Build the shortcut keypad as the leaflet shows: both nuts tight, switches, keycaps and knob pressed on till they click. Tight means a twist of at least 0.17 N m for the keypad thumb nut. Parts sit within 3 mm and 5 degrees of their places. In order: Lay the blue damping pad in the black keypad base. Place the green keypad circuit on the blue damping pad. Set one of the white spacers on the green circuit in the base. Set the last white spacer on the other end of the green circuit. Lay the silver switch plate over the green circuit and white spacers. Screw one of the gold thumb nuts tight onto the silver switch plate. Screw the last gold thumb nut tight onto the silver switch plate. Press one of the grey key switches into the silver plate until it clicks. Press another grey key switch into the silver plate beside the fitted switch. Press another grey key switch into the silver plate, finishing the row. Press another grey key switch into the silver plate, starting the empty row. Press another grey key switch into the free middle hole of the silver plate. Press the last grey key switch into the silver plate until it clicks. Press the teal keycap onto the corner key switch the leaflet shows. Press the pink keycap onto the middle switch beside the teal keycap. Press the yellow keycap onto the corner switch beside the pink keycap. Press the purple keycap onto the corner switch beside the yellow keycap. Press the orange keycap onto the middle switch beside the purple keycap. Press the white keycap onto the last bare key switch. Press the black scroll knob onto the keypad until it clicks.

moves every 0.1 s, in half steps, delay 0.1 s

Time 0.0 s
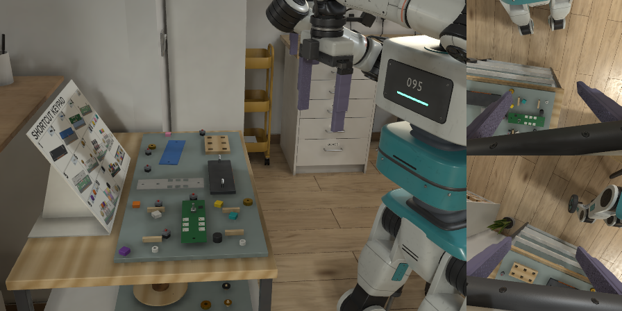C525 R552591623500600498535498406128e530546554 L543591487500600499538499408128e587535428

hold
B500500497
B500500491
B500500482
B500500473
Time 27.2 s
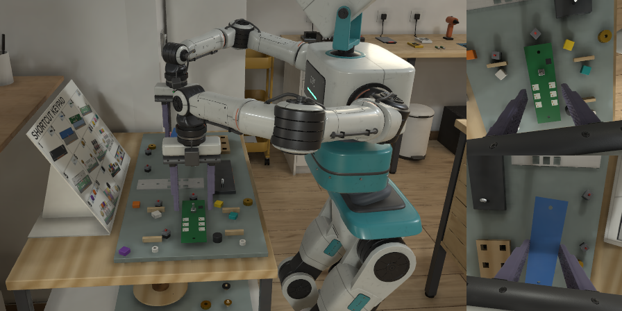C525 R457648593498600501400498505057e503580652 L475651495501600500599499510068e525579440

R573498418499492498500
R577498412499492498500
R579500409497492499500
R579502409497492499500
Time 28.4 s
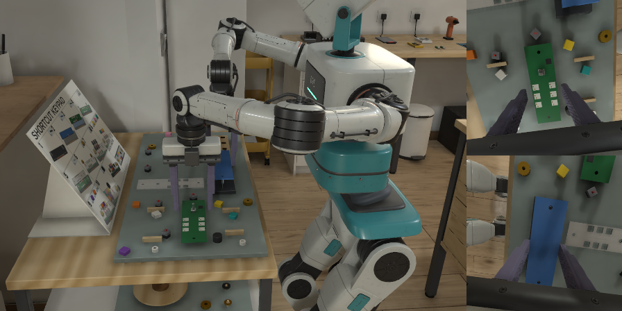C525 R490651555498600500400498494057e495575629 L475652495501600500599499510068e525579440

R500500500
R500502500
R500504500
R500506500
R501504502
R499502503
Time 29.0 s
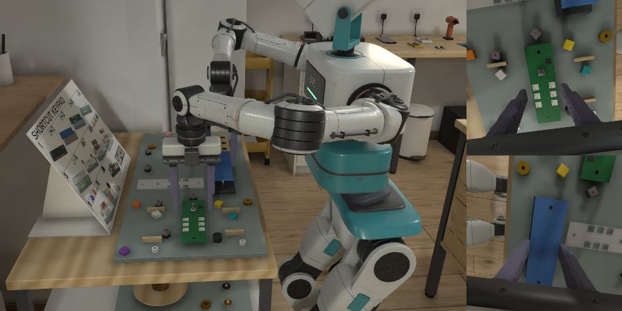C525 R490652555498600500400498494057e495576629 L475652495501600500599499510068e525579440

R498502501
R499502498
R501502496
R501502497
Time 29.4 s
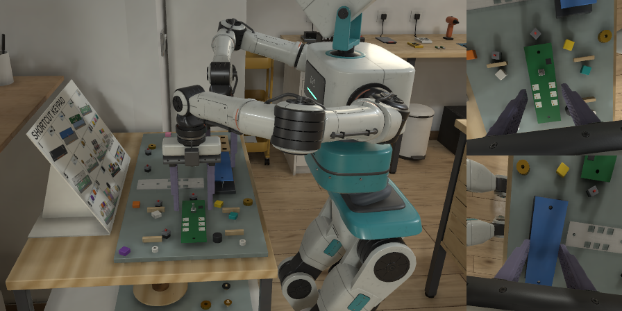C525 R490653555498600500400498494057e495576629 L475652495501600500599499510068e525579440

R503502501
R503502503500498500500
R499502504
R499502503
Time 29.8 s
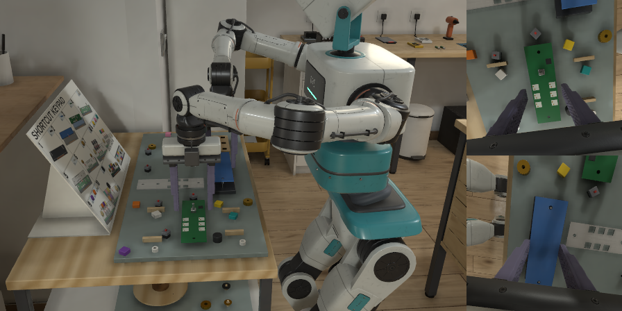C525 R490653555498600500400498493057e495576629 L475652495501600500599499510068e525579440

R500504500
R499506498
hold
hold
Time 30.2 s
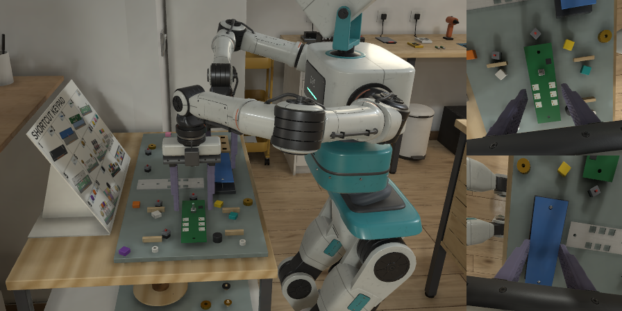C525 R490654556498600501400498493057e495576629 L475652495501600500599499510068e525579440

hold
R500510500 L500510500
R500518500 L499522498
R498514501 L499532498
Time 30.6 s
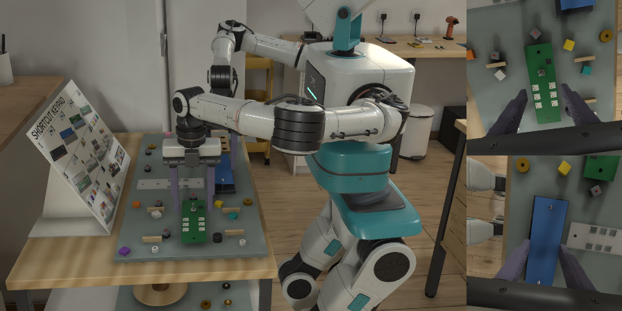C525 R490655556498600501400498493057e495577629 L475653495501600500599499510068e525579440

L499534498
R497500499 L500528500
L500518500
R501500496
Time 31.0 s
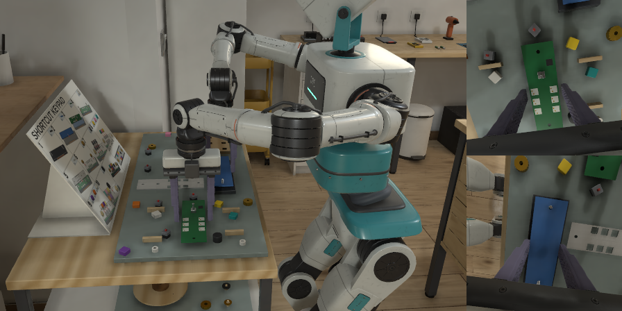C525 R490657556498600501400498493057e494578629 L475659495501600500599499510068e524582440

R503500497
R504500501
R505500502500500500500
R501500504
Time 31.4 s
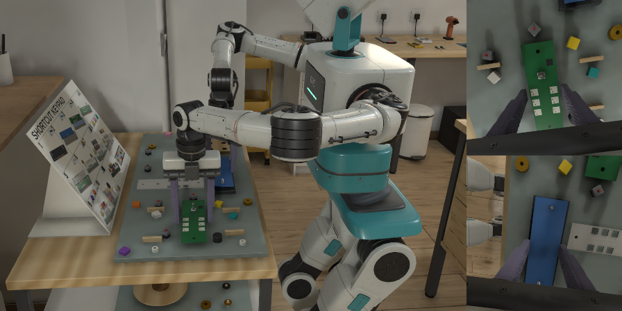C525 R490657555498600501400498493057e494578629 L475660494501600500599499510068e524583440

R499500504
R497500503
R496500499
R497500497
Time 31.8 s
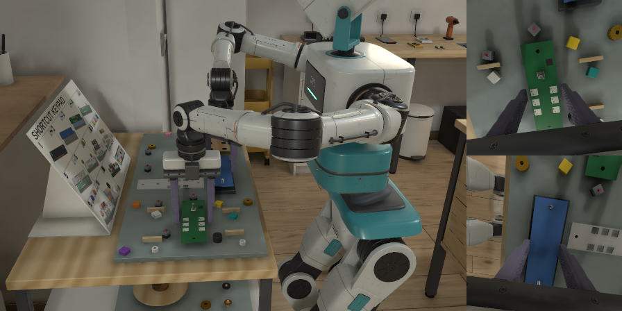C525 R490657556498600501400498493057e494578629 L475660494501600500599499510068e524583440

R501500496
R501504497
R503510501
R503514501
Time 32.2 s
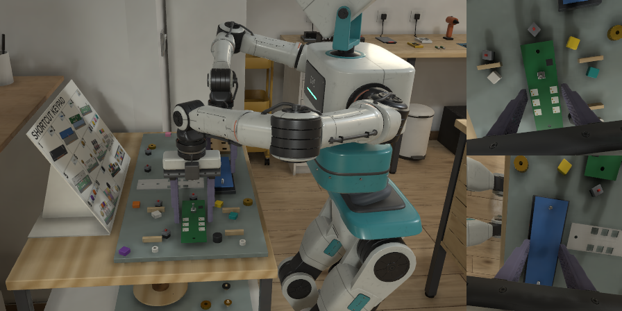C525 R490657555498600501400498493057e494578629 L475660494501600500599499510068e524582440

R501512502
hold
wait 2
R500500500500500500514 L500500500500500500495
R500500500500500500509
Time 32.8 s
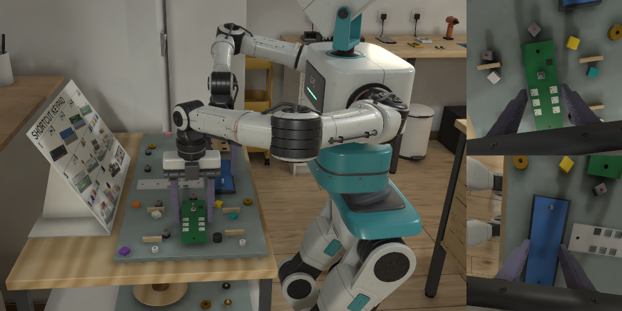C525 R490659555498600501400498493057e494579629 L475660494501600500599499510068e524583440

hold
L500500500500500500495
hold
L500500500500500500495
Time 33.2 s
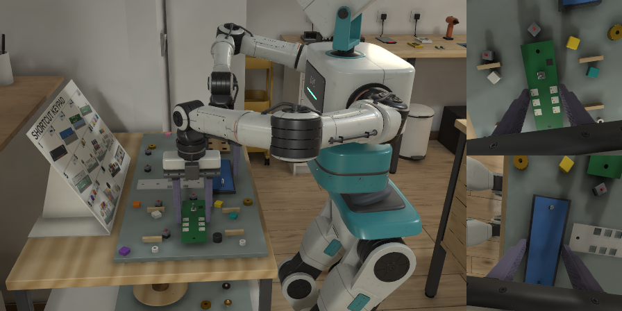C525 R490659555498600501400498493071e494579629 L475660494501600500599499510058e524583440

hold
L500500500500500500495
hold
R500498500 L500500500500500500504
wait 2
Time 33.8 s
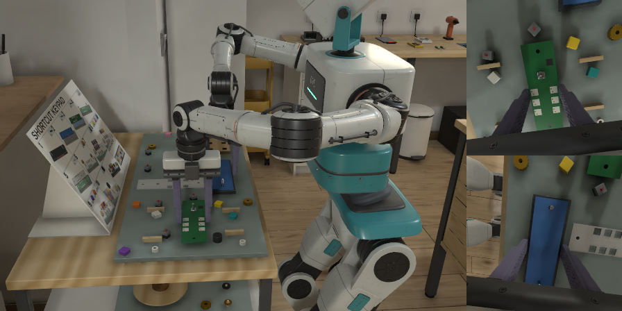C525 R490659555498600501400498493066e494579629 L475660494501600500599499510057e524583440

R500494500
R500486500
R500470500 L500494500
R500454500 L500482500
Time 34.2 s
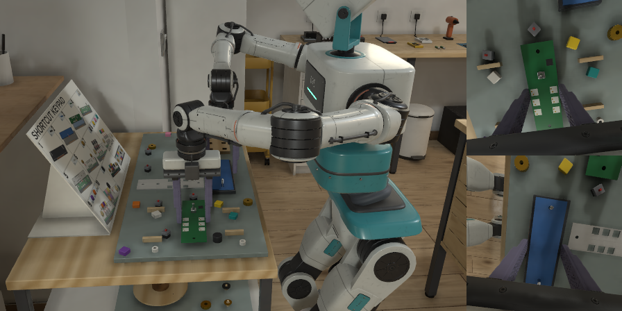C525 R491657556498600501400498493066e494578629 L475660494501600500599499510057e524583440

R490454508500494500500 L500466500
R476472523500484500500 L502452499
R455488541500472500500 L505452513e502472506
R434498559500458500500 L508466535
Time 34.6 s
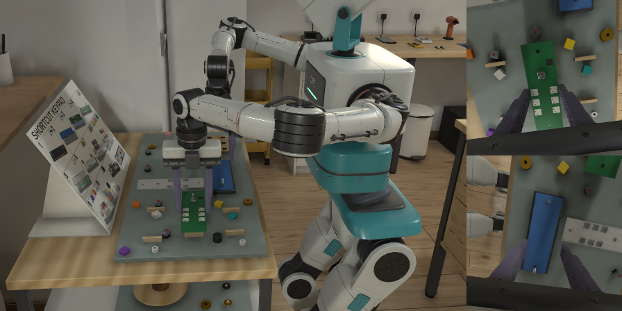C525 R487649559498600500401498485066e496575632 L475652495501600500599499510057e525580440

R421504572500448500500 L515482567
R417508577502446499500 L524492600
R415508578502446499500 L530498619
R415508578501444502500e510512528 L530500625
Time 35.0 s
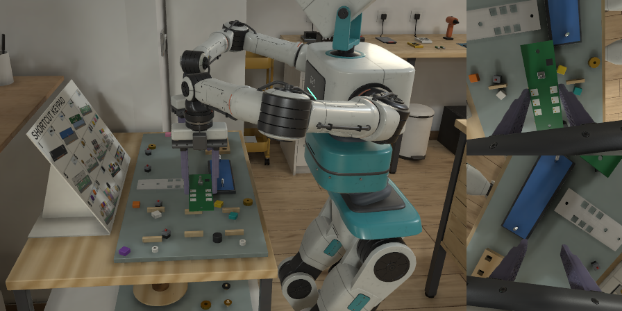C525 R469649575498600500414498449066e498579642 L479648512501600499599499510057e520576447

R414508576501444502500e508510523 L531500627e456484587
R412506577501444502500e504512511 L531502627e459486597
R412508577501444502500 L528504617
R414510576501444502500 L525508603
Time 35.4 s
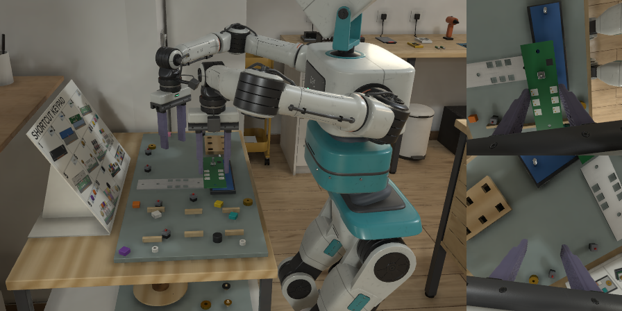C525 R449651593499600498443498418066e499582647 L486648540501600499599499510057e509573467

R422512569501448502500 L520512578
R434518559501456502500 L511516545
R453522542501468502500 L505514520
R475524519501484502500
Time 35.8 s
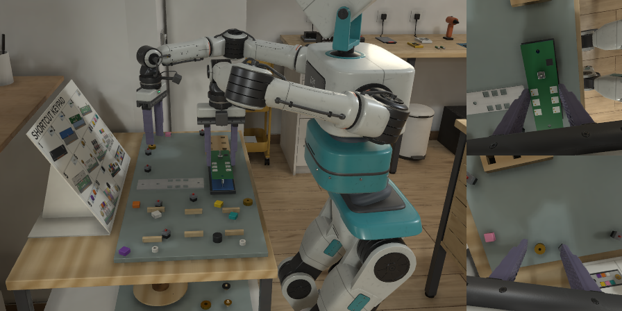C525 R433655608500600497476497403066e498587645 L490651554501600499599499510057e505574482

R491518505503494503500 L500502500
R498508501 L500500500
hold
hold
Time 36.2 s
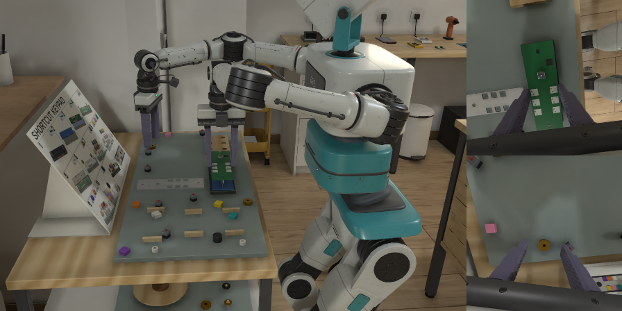C525 R431658609499600499481498402066e497589644 L490652555501600500599499510057e505574482

L500502500
L500504500
L499506498
hold
L502502499
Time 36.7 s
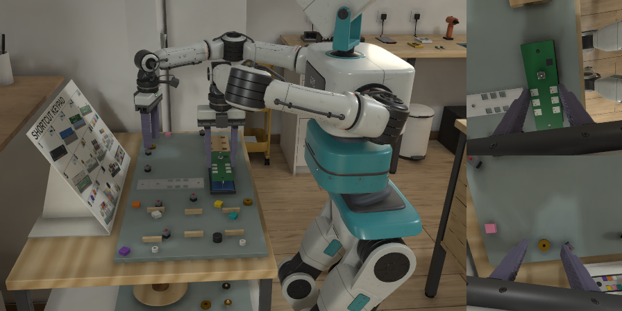C525 R431658609498600499481498402066e497589644 L490653555501600500599499510057e505575482

hold
L501500502
L497502503
hold
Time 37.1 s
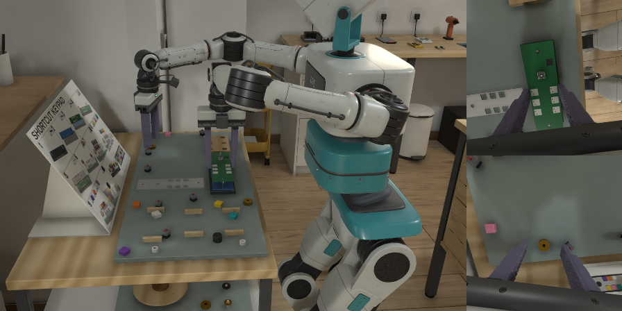C525 R431658609498600499481498402066e497589644 L490653555501600500599499510057e505575483

L497502499
L501500497
L501500496
L500504500
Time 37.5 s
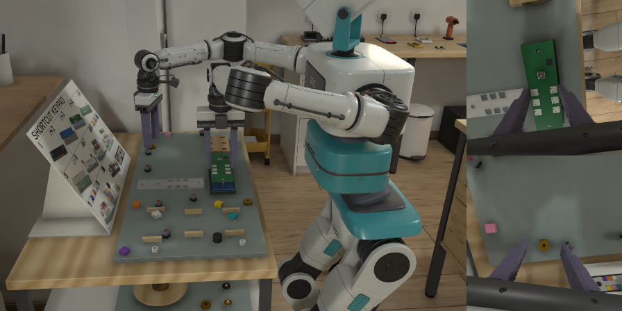C525 R431658609498600499481498402066e497589644 L490653555501600500599499510057e505575483

L501506502
hold
hold
L500500500500502500500
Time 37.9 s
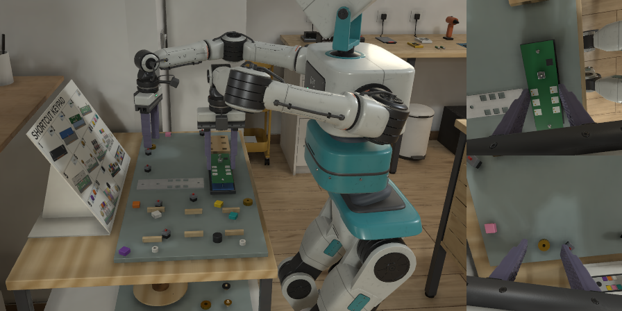C525 R431658609498600499481498402066e497589644 L490654555501600500599499510057e505575483

hold
hold
L500510500
L500518500
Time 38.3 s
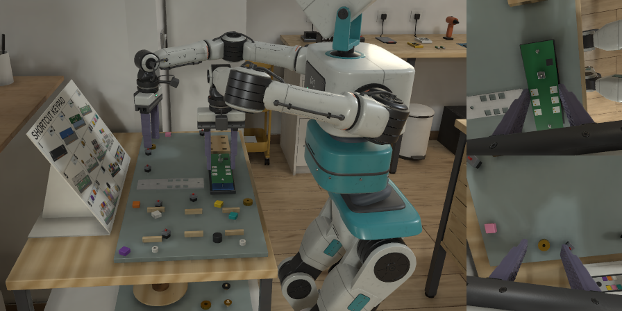C525 R431658609498600499481498402066e497589644 L490654555501600500600499509057e504575483

L500514500
L503504501
L501500502
L499500503
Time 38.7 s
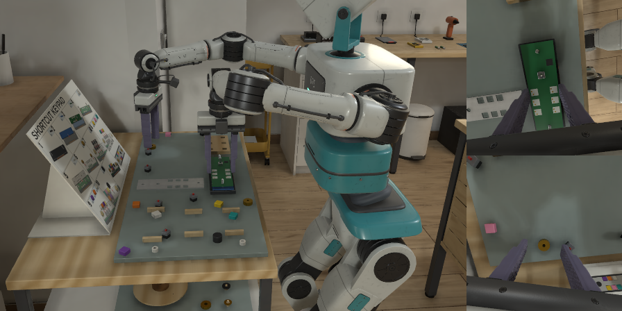C525 R431658609498600499481498402066e497589644 L490657555501600500600499509057e504577483

L498500501
L497500499
L497500497
L499500496
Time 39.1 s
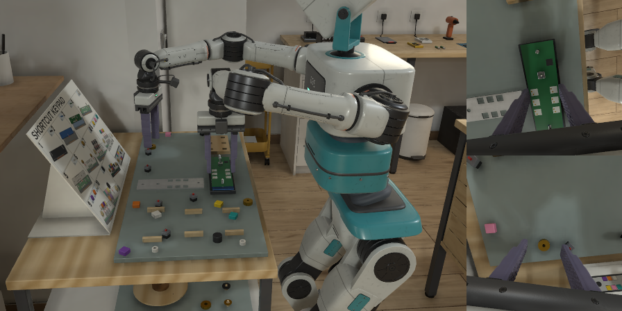C525 R431658609498600499481498402066e497589644 L490657555501600500600499509057e504577483

L501500497
L504500499
L503500501
L501500504
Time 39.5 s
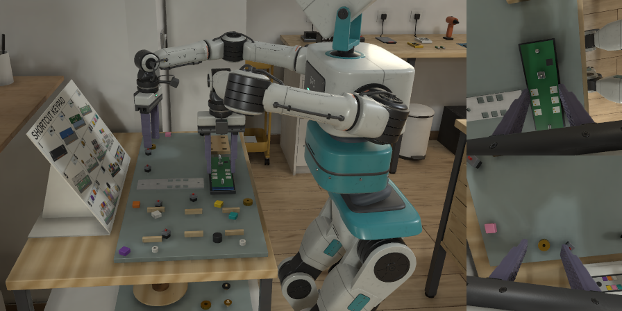C525 R431658609498600499481498402066e497589644 L490657554501600500600499509057e504577482

L499500504
L496502501
L498506501
L499512498
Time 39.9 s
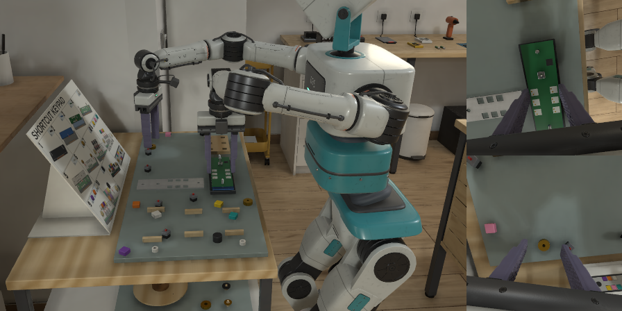C525 R431657609498600499481498402066e497589644 L490657555501600499600499509057e504577483

L501510497
hold
hold
L500500500500500500514
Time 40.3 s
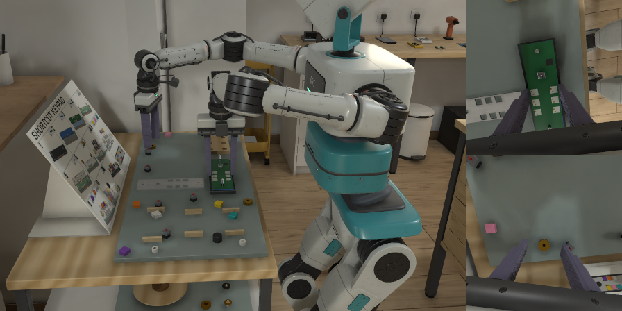C525 R431658609498600499481498402066e497589644 L490659555501600500600499509057e504578483

L500498500500500500509
hold
L500496500
L500490500
L500478500
